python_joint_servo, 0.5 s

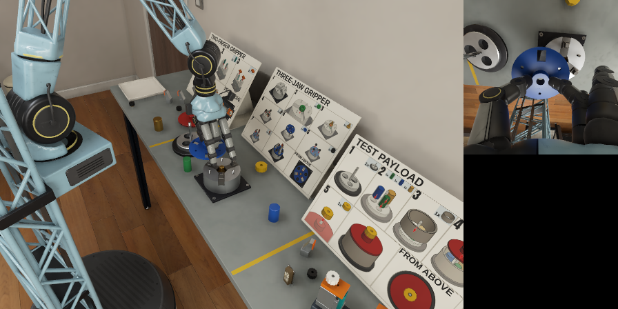R joints 4 18 -38 133 21 35 52, 418 -268 147, 1 2 -100, -34 -94 -2, 29, tips 0 -28 175, 30 108 170, 0 24 177, -30 95 177. Torso joints 537. Camera -240 -891 784, 62 49 -61, 63 -78 0
arm.servo_j([0.063, 0.306, -0.662, 2.327, 0.368, 0.610, 0.913])
arm.gripper.move(0.029)
arm.move_thumb(0.000, -0.028, 0.175)
arm.move_index(0.030, 0.108, 0.170)
arm.move_middle(0.000, 0.024, 0.177)
arm.move_ring(-0.030, 0.095, 0.177)
torso.move(0.537)

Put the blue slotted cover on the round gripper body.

arm.servo_j([0.216, 0.403, -0.620, 2.278, 0.453, 0.580, 0.762])
arm.gripper.move(0.014)
arm.move_thumb(0.000, -0.009, 0.168)
arm.move_middle(0.000, -0.003, 0.166)
arm.move_ring(-0.030, 0.094, 0.177)
